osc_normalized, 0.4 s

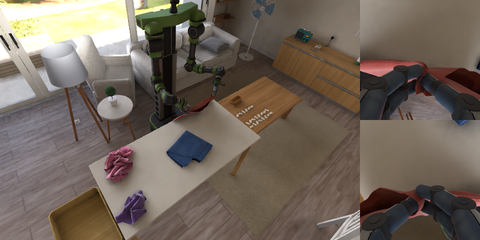R 484 -205 940, 25 40 -88, -35 -81 -47, 0, tips 0 -3 145, 12 3 146, -12 5 147. L 461 150 940, 26 -42 -87, 40 -77 49, 0, tips 0 7 146, 12 -5 146, -12 -5 148. Base. Camera 1320 -1033 2140, -49 45 -75, 62 78 5

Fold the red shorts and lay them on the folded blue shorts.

[0.212, 0.018, -0.181, -0.184, 0.165, 0.008, 1.00, 0.000, 0.000, 0.000, 0.000, 0.000, 0.000, 0.000, 0.000, 0.000, 0.205, 0.010, -0.182, 0.170, 0.163, 0.151, 1.00, 0.000, 0.000, 0.000, 0.000, 0.000, 0.000, 0.000, 0.000, 0.000, 0.000, 0.000, 0.000]
